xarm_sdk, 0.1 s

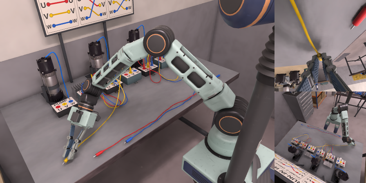R 419 472 42, -29 67 -68, -91 -41 -3, 11. Base. Camera -204 596 715, 65 -51 -56, -63 -77 -4
arm.set_servo_cartesian([419.1, 472.2, 41.8, -177.9, 46.9, -64.0])
arm.set_gripper_position(67)
base.move(0.0, 0.0, 0.0)

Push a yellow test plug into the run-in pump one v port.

arm.set_servo_cartesian([447.4, 459.5, 82.8, -171.4, 39.5, -54.1])
arm.set_gripper_position(0)
base.move(-0.1, 0.1, 0.0)
